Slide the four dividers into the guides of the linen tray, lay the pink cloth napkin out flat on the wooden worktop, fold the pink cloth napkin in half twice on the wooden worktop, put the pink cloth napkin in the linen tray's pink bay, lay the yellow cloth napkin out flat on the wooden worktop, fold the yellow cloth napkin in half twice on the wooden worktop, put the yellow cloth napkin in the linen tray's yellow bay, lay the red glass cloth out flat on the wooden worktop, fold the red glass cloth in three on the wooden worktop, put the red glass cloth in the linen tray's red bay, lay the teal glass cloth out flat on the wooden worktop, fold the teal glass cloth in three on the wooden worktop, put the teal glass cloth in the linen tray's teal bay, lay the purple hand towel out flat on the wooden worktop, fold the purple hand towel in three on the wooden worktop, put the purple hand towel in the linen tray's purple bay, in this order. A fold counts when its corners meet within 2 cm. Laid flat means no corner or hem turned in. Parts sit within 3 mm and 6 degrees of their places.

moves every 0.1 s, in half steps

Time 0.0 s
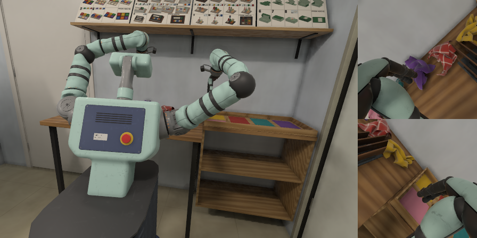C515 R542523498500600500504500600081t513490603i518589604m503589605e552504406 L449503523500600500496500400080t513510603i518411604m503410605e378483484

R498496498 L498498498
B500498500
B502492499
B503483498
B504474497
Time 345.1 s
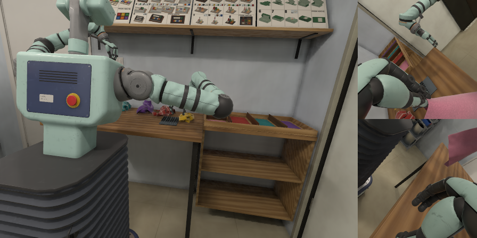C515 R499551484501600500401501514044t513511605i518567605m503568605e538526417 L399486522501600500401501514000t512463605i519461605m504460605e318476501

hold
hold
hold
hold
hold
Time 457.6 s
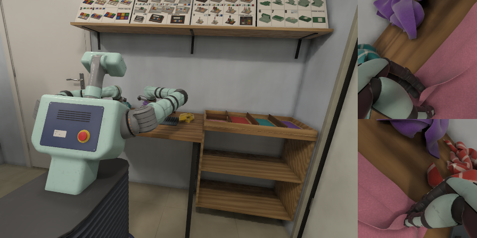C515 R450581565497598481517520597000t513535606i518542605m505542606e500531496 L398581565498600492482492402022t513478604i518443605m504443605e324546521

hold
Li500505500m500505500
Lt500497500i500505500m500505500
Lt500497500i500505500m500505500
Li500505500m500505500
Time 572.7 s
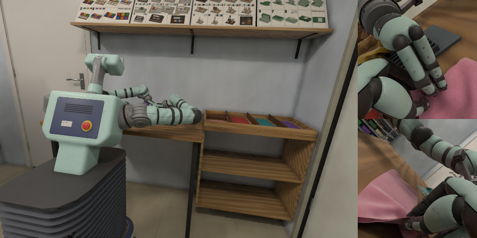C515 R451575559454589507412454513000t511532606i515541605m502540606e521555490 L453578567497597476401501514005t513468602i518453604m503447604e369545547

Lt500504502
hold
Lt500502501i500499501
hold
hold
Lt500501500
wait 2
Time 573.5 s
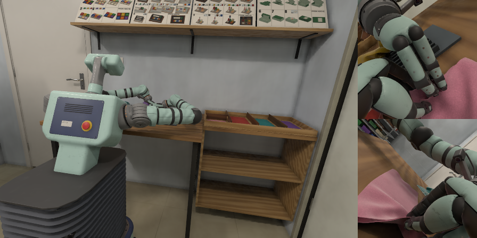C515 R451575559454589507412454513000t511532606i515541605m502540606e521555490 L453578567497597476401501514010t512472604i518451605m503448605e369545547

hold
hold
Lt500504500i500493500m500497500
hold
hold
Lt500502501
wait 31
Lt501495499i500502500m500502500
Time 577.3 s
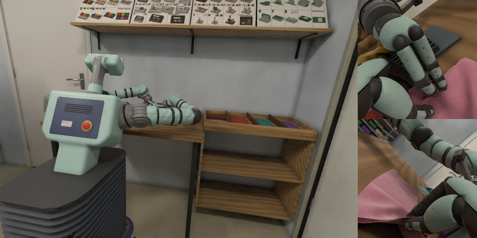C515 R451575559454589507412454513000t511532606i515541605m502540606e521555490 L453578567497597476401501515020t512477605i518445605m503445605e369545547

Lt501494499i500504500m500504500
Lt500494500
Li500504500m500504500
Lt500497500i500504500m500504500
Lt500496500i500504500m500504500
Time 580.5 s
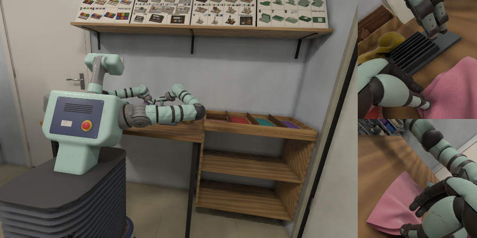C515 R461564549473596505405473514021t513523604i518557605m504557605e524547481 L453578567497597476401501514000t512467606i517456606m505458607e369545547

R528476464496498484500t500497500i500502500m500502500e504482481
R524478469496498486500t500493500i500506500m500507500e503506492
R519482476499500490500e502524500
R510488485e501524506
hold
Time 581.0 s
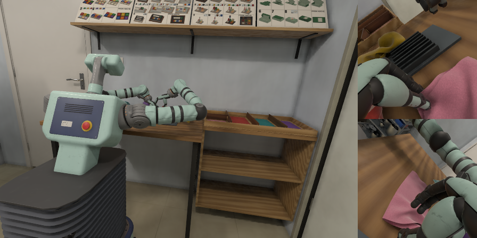C515 R467559542483598504403483515035t512516604i518563605m504563605e525546477 L453578567497597476401501515000t512467606i517456606m505458607e369546547

hold
hold
hold
R498498498
R496498498
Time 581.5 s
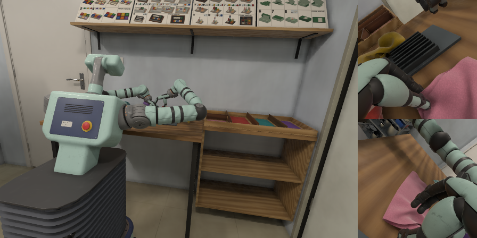C515 R467559542483598503403483515035t512515604i518563605m504564605e525546477 L453578567497597476401501515000t512467606i517456606m505458607e369546547

R496498498
hold
hold
L490486497
L484474500502498500500
L478466501504498500500
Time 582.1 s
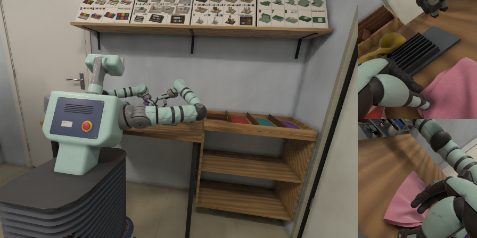C515 R467559542483598503403483514035t512515604i518563605m504564605e525547478 L452575567497597476401501514000t512467606i517456606m505458607e367545548

L474460499504500500500
L469458498506500497500
L466460500505500493500
L462462503503500490500
L460464503503500488500e453496512
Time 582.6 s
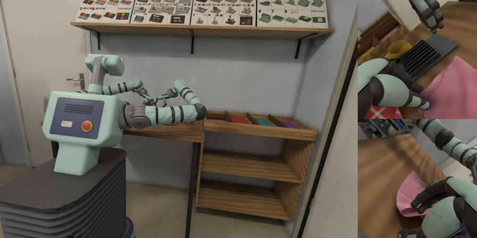C515 R467559542483598503403483514035t512515604i518563605m504564605e525547478 L444565568502598481401505513000t512467606i517456606m505458607e356541552

L460466501502500486500e451498510
L458470501502500486500
L454474502502500486500
L452480502504500485500
L452482502504500485500
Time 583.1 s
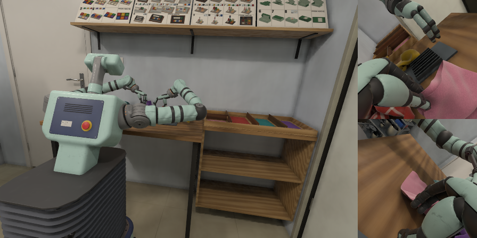C515 R467559542483598503403483515035t512515604i518563605m504564605e525546477 L433558569516598485403518513000t512467606i517456606m505458607e339542554

L454484502504500485500
L460486503503500490500
L468490502501500494500
L482494500502500496500
hold
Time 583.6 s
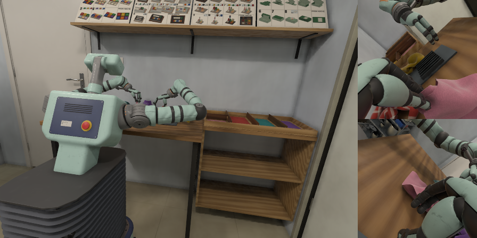C515 R467559542483598503403483514035t512515604i518563605m504564605e525546477 L424556570525596488405526514000t512467606i517456606m505458607e329545554

hold
hold
hold
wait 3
L500498498e500486500
Le492462497
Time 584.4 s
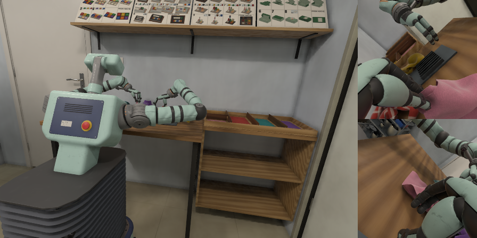C515 R467559542483598503403483514035t512515604i518563605m504564605e525546477 L424556570525596488405526514000t512467606i517456606m505458607e328544554

L498496498e489450495
Le491448493
Le495448491
Le499452490
hold
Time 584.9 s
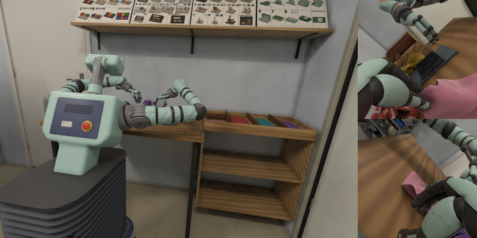C515 R467559542483598503403483514035t512515604i518563605m504564605e525547478 L424556570525596488405526514000t512467606i517456606m505458607e325529552

hold
hold
hold
hold
L488500499502500498500
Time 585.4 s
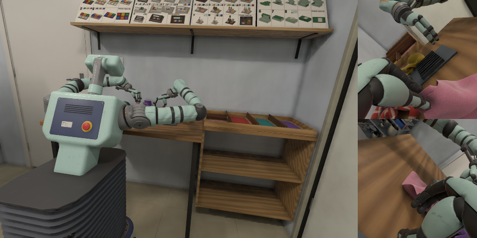C515 R467559542483598503403483514035t512515604i518563605m504564605e525547478 L424556570525596488405527514000t512467606i517456606m505458607e325528552

L476506501503498496500
L468508502503498494500e470528500
L464508502505498493500e466540500
L462510501505498491500e462540499
L460514501505498491500e461536495
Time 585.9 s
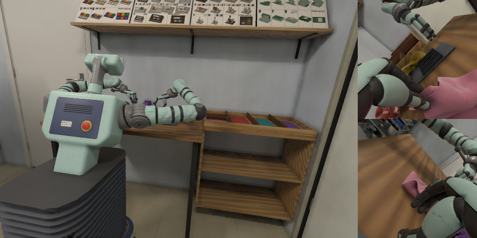C515 R467559542483598503403483515035t512515604i518563605m504564605e525547477 L416559571531595492406532513000t512467606i517456606m505458607e315535551

L462514503505500491500
R498496496 L464516502503500492500
L466524504499500494500
L468526506499500494500
L470526504499500492500
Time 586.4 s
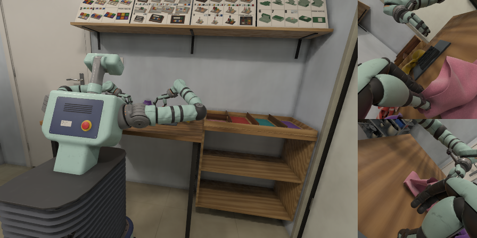C515 R467559542483598503403483515035t512515604i518563605m504564605e525546477 L407565573538592495408538513000t512467606i517456606m505458607e305543548

L474524501499500492500
L478522501499500494500
L482516502
L488508501
L496500498
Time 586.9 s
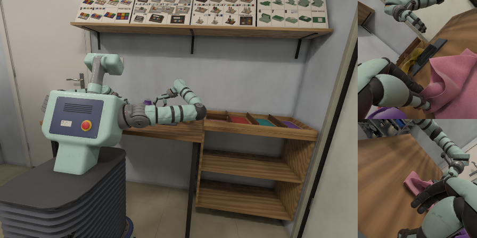C515 R467559542483598503403483514035t512515604i518563605m504564605e525546477 L402570574542591494410542513000t512467606i517456606m505458607e300548546

L500496498500500498500
hold
hold
hold
hold
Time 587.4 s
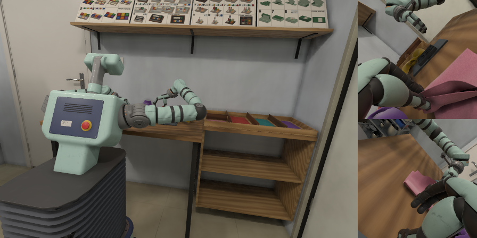C515 R467559542483598503403483514035t512515604i518563605m504564605e525546477 L402571574543590494411543513000t512467606i517456606m505458607e300549546

hold
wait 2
L496502498
L492506499500500498500
L488510499500500496500
L488512501499502494500
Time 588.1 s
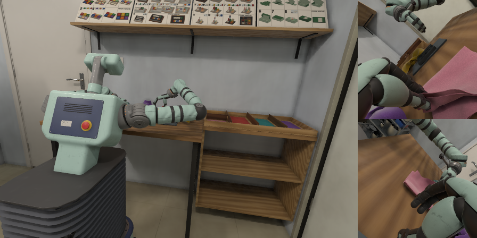C515 R467559542483598503403483514035t512515604i518563605m504564605e525546477 L401573574544589494411545513000t512467606i517456606m505458607e299550545

L488514501499502494500
L488516501499500494500
L488516501499500494500
L490514503500500496500e498532498
L492512503500500496500e500528498
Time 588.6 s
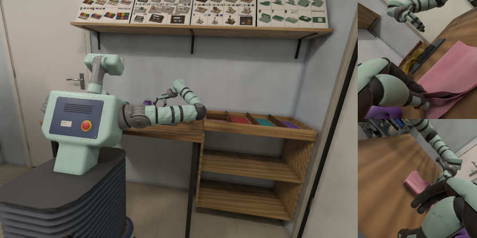C515 R467559542483598503403483515035t512515604i518563605m504564605e525546477 L398578575549587493414549513000t512467606i517456606m505458607e297557544

L494510501e502520498
L496504498e502510500
hold
hold
hold
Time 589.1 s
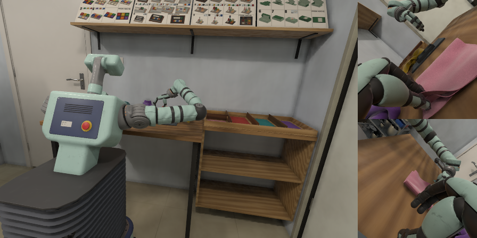C515 R467559542483598503403483514035t512515604i518563605m504564605e525547477 L398579575549587493414550513000t512467606i517456606m505458607e297559543

L498496498t503475491
L498494498t502480493i500513495m499506496
L496494500502498500500t501493497i501503498m499499498
L494494501t501495498i501502499m499500499
L490492499500500504500t501502498i500495500m500495499
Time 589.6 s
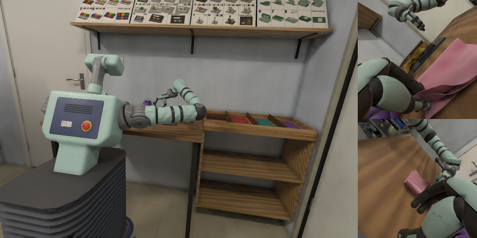C515 R467559542483598503403483514035t512515604i518563605m504564605e525547477 L397578576549587494414549513000t512468606i518455606m503456606e296559543

L486492502501500508500t501499498i500499499m500498499
L484494502501500508500t501505498i499493499m500492499
L480496500501500508500t500502499i500498499m500497500
L476494501503500508500t500507500i500493500m500493500
L476492501501500508500t500505501i500496501m500497501
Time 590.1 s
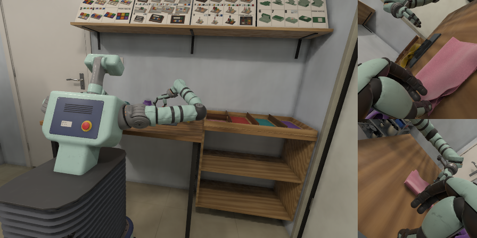C515 R467559542483598503403483514035t512515604i518563605m504564605e525547477 L391577577542591495410543513011t513472604i518449605m503448605e294555542

L474492501501500508500t500507501i500493501m500494501
L472490501501498506500t500504500i500497500m500497500
L468486500501494506500t500505500i500496500m500495500
L464480500501488506500t500502500i500499500m500499500
L462474501500484504500t500504500i500496500m500496500
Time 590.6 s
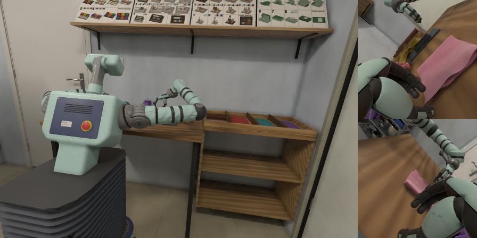C515 R467559542483598503403483514035t512515604i518563605m504564605e525547477 L383574578537593498407537507023t513479604i518443605m503443606e289550539

L460468501500480502500t500502500i500498500m500498500e471470473
L460466501500478502500t500505500i500495500m500495500e470466471
L462468499500480504500t500502500i500498500m500498500
L468474498500484502500t500504500i500496500m500496500
L474476499500488500500m500498500
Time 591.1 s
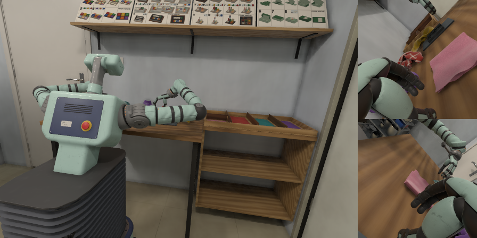C515 R467559542483598503403483514035t512515604i518563605m504564605e525546477 L373567578535594505407535490032t513483604i518438605m503438606e280542530

L484486500
hold
L500498498
hold
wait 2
R486498504500500498500 L495494495498498502500
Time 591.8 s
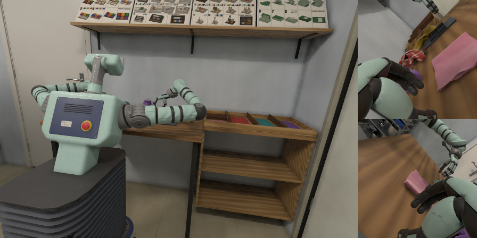C515 R467559542483598503403483514035t512515604i518563605m504564605e525546477 L372566578535594505407535489035t513485604i518437605m503437606e279541529

R471498510t500499500i500501500m500501500 L489488491498494504500
R456500517500500496500 L482484488499492506500
R444502521500500496500t500498500i500502500 L480480482499490506500
R438504524500500496500 L480478482499488508500
R436504522500500496500t500498500i500502500m500501500 L481476480497490508500
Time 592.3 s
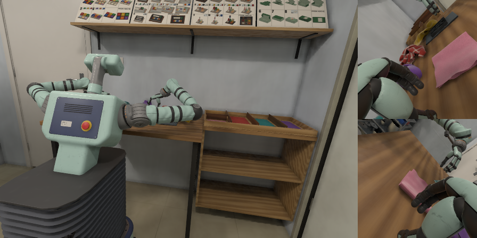C515 R455560547487599502402487514038t512514604i518565605m504565605e521550491 L367562575529596507406529481035t513485604i518437605m503437606e276536524

R438502522 L481476480497490506500
R438502522502500498500m500502500 L480478482499488506500
R440504521502500496500 L480480482499490508500
R440502521500500496500t500498500i500502500m500502500 L482480482497490508500
R440500521500500496500 L482478482497488508500
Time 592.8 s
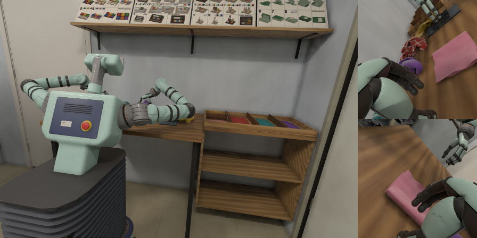C515 R438562554491600501401491514041t512513604i518566605m504567605e512552506 L362557571521597507407522471035t513485604i518437605m503437606e273531518

R440500521 L480478482499490508500
R452500516502500498500 L484482486499492506500
R465500510 L489486489498494504500
R483500506 L495490493
R496498500
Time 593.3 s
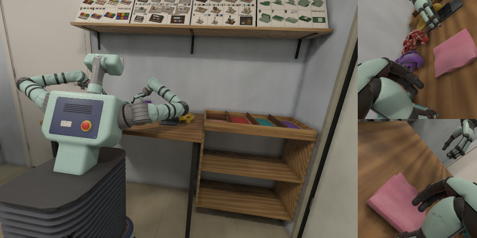C515 R426563558493600501401493514044t512511604i518568605m504567605e504552515 L357553568516599507408517464035t513485604i518437605m503437606e272529514

hold
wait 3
R502496498 L502498498
R504496498 L504498498
hold
L502496498
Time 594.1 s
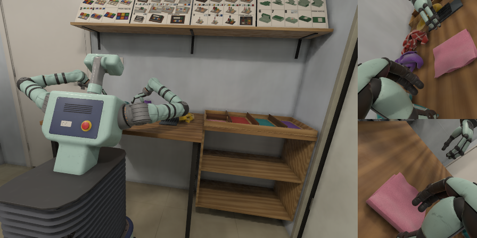C515 R427563558493600501401493514044t512511604i518568605m504567605e504552515 L358553568516599507408517464035t513485604i518437605m503437606e272529515

hold
hold
Re500492500
Re507472493
Re511456489
Re508454487
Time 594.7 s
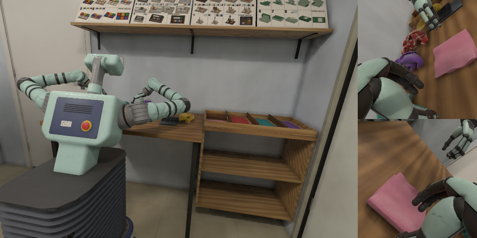C515 R427563558493600501401493514044t512511604i518568605m504567605e506546513 L358553568516599507408517464035t513485604i518437605m503437606e272529515

Re505462489
hold
hold
hold
hold
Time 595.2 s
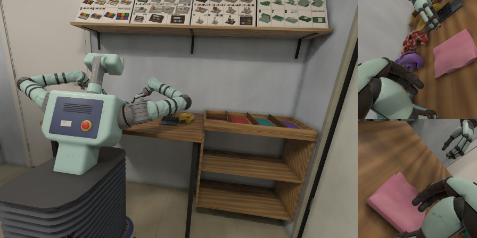C515 R427563558493600501401493514044t512511604i518568605m504567605e507541511 L358553568516599507408517464035t513485604i518437605m503437606e272528515

hold
R496502500
R490512503
R486522504
R485528506500502500500
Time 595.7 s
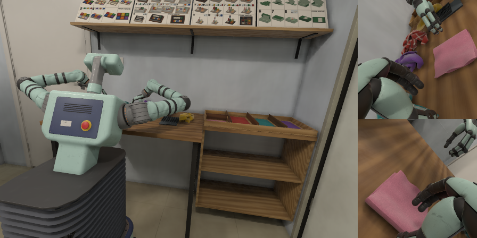C515 R424567559493600501401493514044t512511604i518568605m504567605e506542513 L358553568516599507408517464035t513485604i518437605m503437606e272528515

R481528506
R481526506
R485522506
R488514503
R494506501
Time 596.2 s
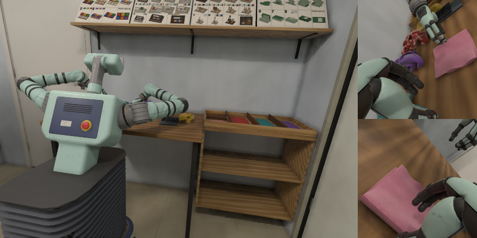C515 R420573561493600501401493515044t512511604i518568605m504567605e503546516 L358553568516599507408517464035t513485604i518437605m503437606e272528515

hold
hold
hold
R496504498
R490510499
R490514497
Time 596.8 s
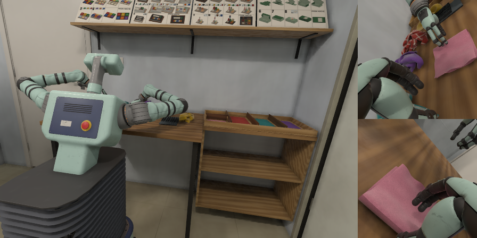C515 R419575562493600501401493515044t512511604i518568605m504567605e502548517 L358553568516599507408517464035t513485604i518437605m503437606e272528515

R492514497
R494514497
R496512498
R498510498
R500510498
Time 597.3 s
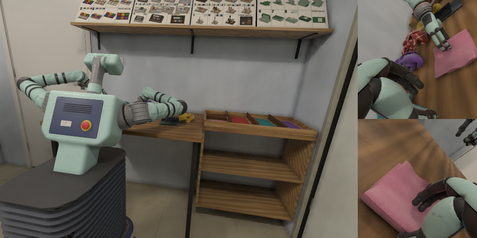C515 R417579562493600501401493515044t512511604i518568605m504567605e502550517 L358553568516599507408517464035t513485604i518437605m503437606e272528515

R500508498
R502504498
R502500498
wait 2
R500498498
R500500498
R502500498
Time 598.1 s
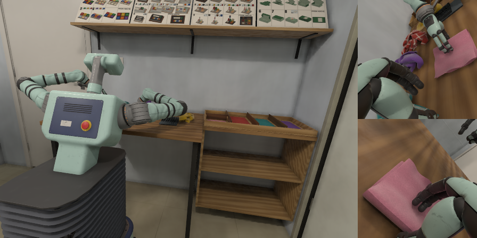C515 R417581562493600501401493515044t512511604i518568605m504567605e502551517 L358553568516599507408517464035t513485604i518437605m503437606e272528515

R502500498t501500500
hold
hold
R500502498
R500500498
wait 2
Rt501503500i500498500m500499500
Rt501511499i499493500m500497500
Rt502521497i499487498m500493499
Rt502525494i499485497m500491498
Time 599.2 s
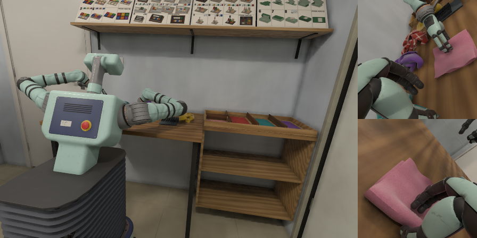C515 R417581562493600501401493515023t514525603i517558604m504563604e502551517 L358553568516599507408517464035t513485604i518437605m503437606e272528515

R500500498500500502500t499492501i500505500m500501500
R498498498t499484503i501510502
R498498498500500502500t499484503i501508502m500503501
R500502498t499490502m500500501
R500504498t499492501
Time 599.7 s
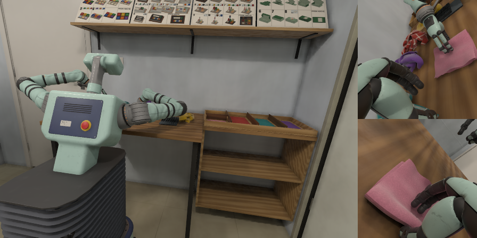C515 R416581562492600501401492515032t513519604i518564605m504564605e502552517 L358553568516598507408517464035t513485604i518437605m503437606e272528515

R500502498500500502500t500492501
R500502498t500499500i500499500
Rt500505499i500496499m500498499
R500502498t501512498i499492499m500496499
R498500498500500502500t501518496i499489498m500494499
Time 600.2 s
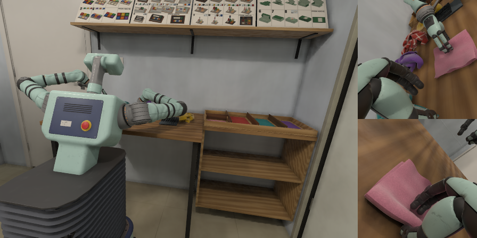C515 R416581562491600501401491515023t513524603i517558605m504561605e501552518 L358553568516599507408517464035t513485604i518437605m503437606e272528515

R496500498t502517496i500491498m500495499
Rt501514496i500491498m500494499
R500498498502500502500t500502500i500498500m500498500
Rt499497502i500501501
R500500498t499495502
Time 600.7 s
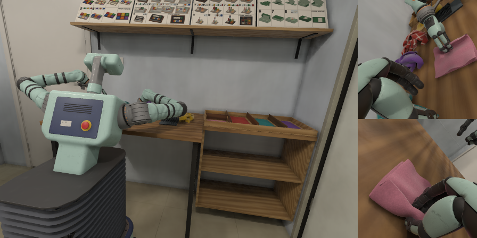C515 R416581562490599502402490515010t513532602i517553604m504556604e502553517 L358553568516599507408517464035t513485604i518437605m503437606e272528515

R500500498m500500501
R500500498t500497501
Rt500496501i500502500
R502502498
hold
R500502498i500501501
R498502498t500496502
R498502498500500502500
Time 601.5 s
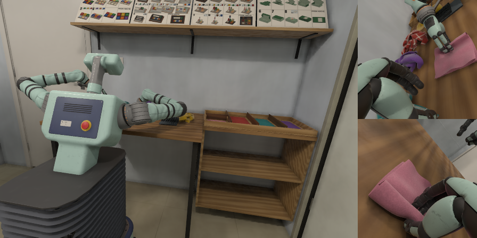C515 R415581562490599502402490515013t513530603i517555605m504556605e501553518 L358553568516599507408517464035t513485604i518437605m503437606e272528515

Rt500496501
Rt500497501
Ri500499500
hold
R500502498t500502500i500497499m500499500
Rt501508498i500493498m500496499
R502500498t502514495i500490497m500494498
Rt502515494i500490497m500494498
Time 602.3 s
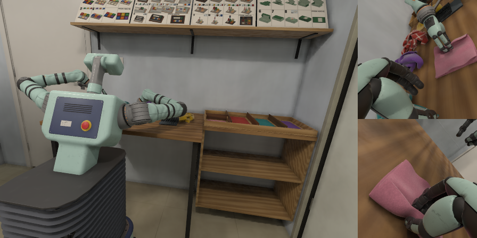C515 R415581562489599502402489515003t514535602i518549604m504552604e501553518 L358553568516599507408517464035t513485604i518437605m503437606e272528515

R500498498
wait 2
Rt501511496i499493498
Rm500497499
Ri499492497m500496499
Rt501512495
Ri500491497
hold
